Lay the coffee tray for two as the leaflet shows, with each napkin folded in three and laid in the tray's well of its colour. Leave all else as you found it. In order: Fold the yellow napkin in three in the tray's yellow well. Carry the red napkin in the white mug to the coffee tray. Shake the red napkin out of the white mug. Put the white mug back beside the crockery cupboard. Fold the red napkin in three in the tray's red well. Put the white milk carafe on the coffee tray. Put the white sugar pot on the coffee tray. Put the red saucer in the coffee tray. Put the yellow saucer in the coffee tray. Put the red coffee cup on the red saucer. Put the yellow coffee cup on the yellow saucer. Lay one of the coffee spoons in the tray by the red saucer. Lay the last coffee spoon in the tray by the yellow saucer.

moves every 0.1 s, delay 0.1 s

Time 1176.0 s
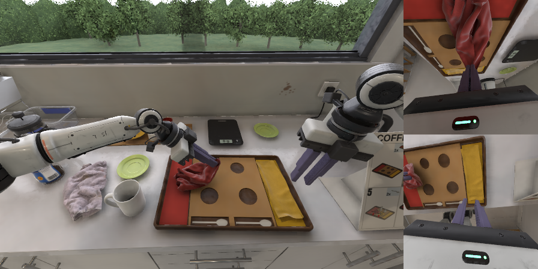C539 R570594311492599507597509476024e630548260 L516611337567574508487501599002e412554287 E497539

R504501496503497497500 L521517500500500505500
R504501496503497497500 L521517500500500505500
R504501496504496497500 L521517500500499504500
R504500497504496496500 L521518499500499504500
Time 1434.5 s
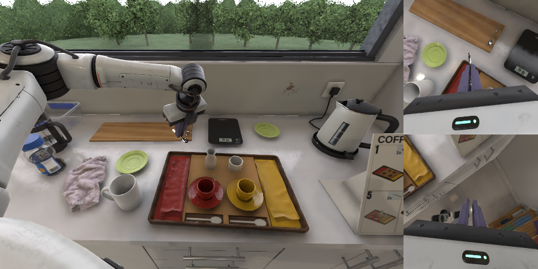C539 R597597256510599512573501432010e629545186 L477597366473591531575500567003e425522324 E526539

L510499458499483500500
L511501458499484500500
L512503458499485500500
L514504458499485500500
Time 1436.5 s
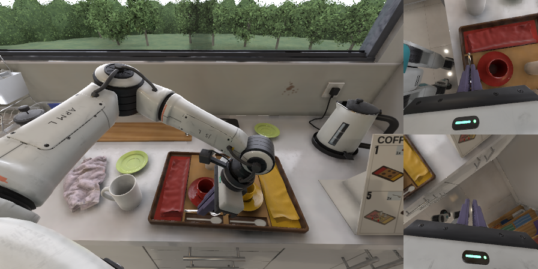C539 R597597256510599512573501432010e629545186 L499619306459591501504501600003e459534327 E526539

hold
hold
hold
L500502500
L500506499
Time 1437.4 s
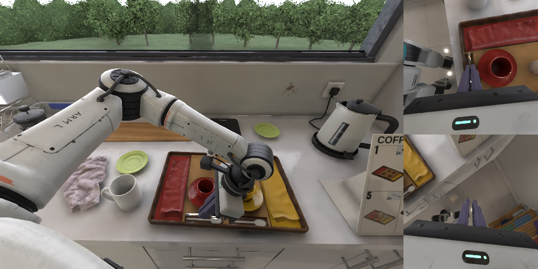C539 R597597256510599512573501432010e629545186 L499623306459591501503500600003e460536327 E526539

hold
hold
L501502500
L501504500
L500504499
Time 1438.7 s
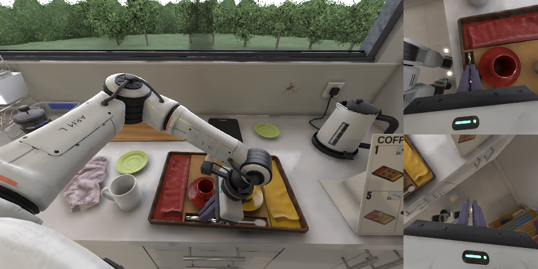C539 R597597256510599512573501432010e629545186 L499627305459591501503500600003e461538326 E526539

L500502500
L500502500
hold
L500502500
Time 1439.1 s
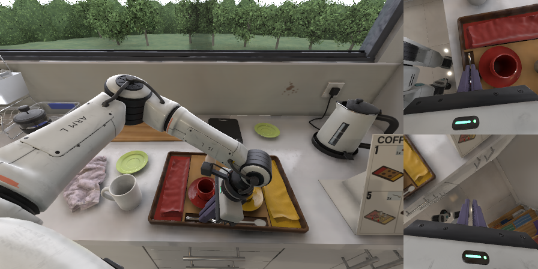C539 R597597256510599512573501432010e629545186 L499628305459591501503500600003e461539326 E526539

L500502500
L500502500
L500500500
hold
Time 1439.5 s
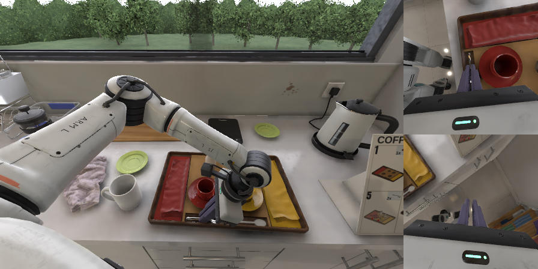C539 R597597256510599512573501432010e629545186 L499628305459591501503500600003e461539326 E526539

hold
hold
hold
hold
L500500500500500500514
L500500500500500500505
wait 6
L500499500
L499497500
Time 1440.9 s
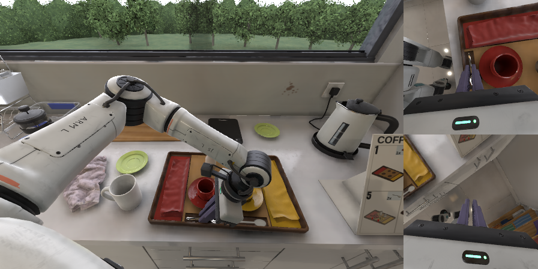C539 R597597256510599512573501432010e629545186 L499628305459591501503501600007e461539326 E526539

L500494500
L500492500
L500488500
L501485500
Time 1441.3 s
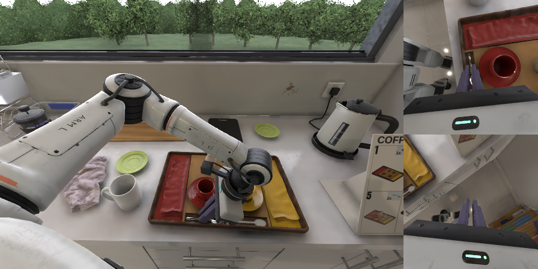C539 R597597256510599512573501432010e629545186 L499625305459591501503500600007e460537327 E526539

L502481501
L502477501500500500507
L501472503500502500500
L500467505500504500511
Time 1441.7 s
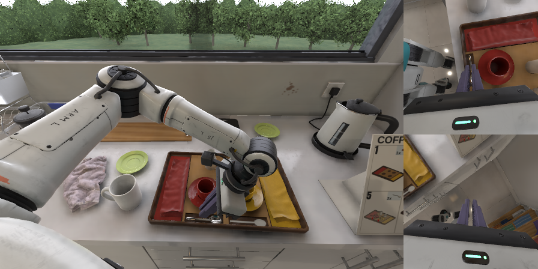C539 R597597256510599512573501432010e629545186 L500616306460591501504500600007e459531326 E526539

L498465508500505500500
L496465511500507501515e492475497
L493472520500510501500e489476497
L489480530500513501500e484478497
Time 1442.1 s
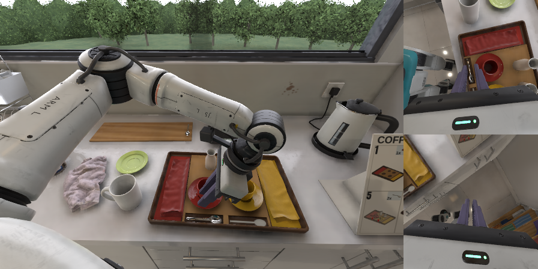C539 R597597256510599512573501432010e629545186 L499601310460591506514500599022e455522325 E526539

L486489539500515500500e479482498
L484494545500517500500e475490500
L483496547500518500500e474497501
L484496547500518500500e474500500
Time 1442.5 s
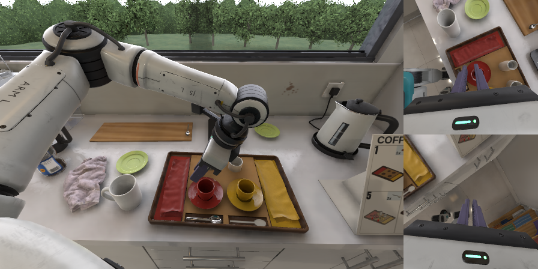C539 R597597256510599512573501432010e629545186 L492597328462591514537501593022e444517325 E526539

L484496546501518500500e475500499
L485495546501519500500
L486496546501519500500
L486498546501518500500
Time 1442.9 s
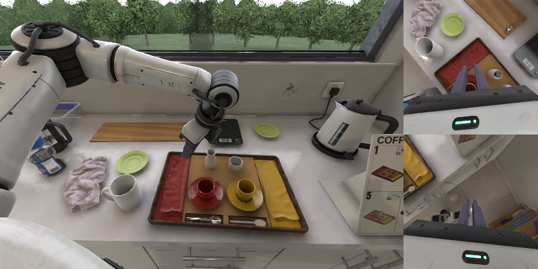C539 R597597256510599512573501432010e629545186 L485595349468592524561500579022e433517324 E526539

L490502546500518500500
L495506546500518500500
L497510547501518500500
L498512547501518500500
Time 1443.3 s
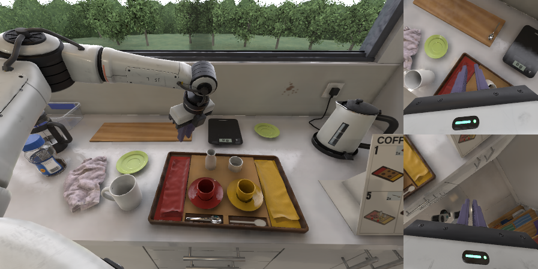C539 R597598256510599512573501432010e629545186 L481596369476592532580500560022e427521324 E526539

L499512546501518500500
L498512546501518500500
L498512546501518500500
L498512546501518500500
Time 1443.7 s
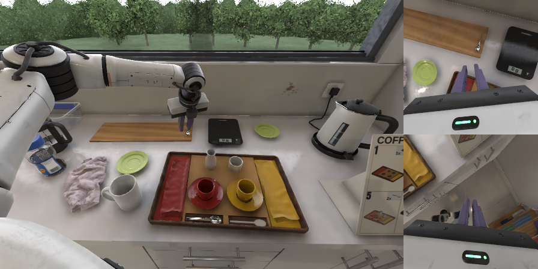C539 R597598256510599512573501432010e629545186 L480602390485591537593501536022e427526326 E526539

L499513543500518500500
L500515539500516499500
L501519531501512499500
L501522523501507500500
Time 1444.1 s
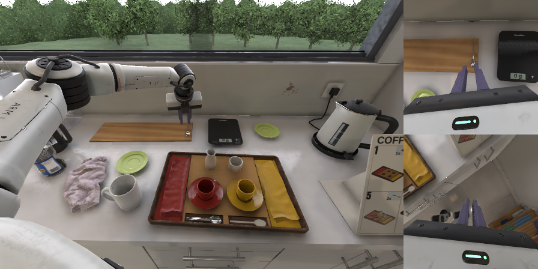C539 R597598256510599512573501432010e629545186 L479608408494592540599501513022e432533327 E526539

L503522518501505500500
L503521515501504499500
L501516511501503499500
L501510507500502500500
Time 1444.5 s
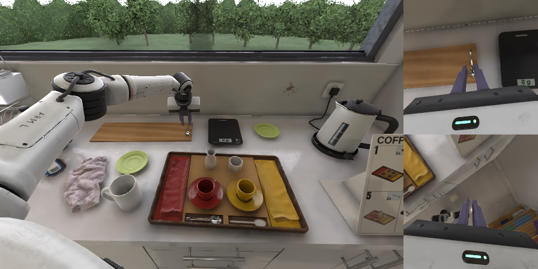C539 R597598256510599512573501432010e629545186 L479617416498591540600500505022e437540328 E526539

L501505503500501500500
hold
hold
hold
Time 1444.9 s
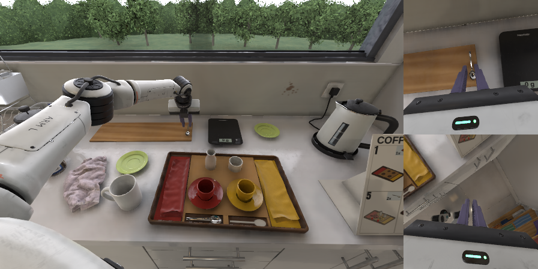C539 R597598256510599512573501432010e629545186 L479619417498591540600500504022e439541328 E526539

L500500500500500500503
L501501501
L501503502
L501505502500500500495
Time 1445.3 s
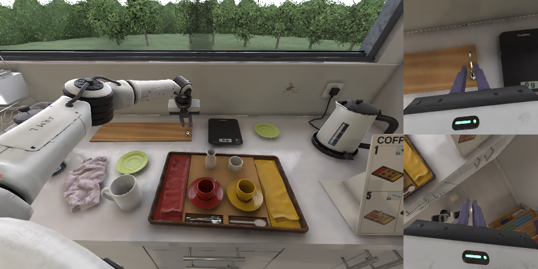C539 R597598256510599512573501432010e629545186 L480620417498591540600500504025e440541328 E526539

L500505502
L500505502
L500505502501501500505
L501505502
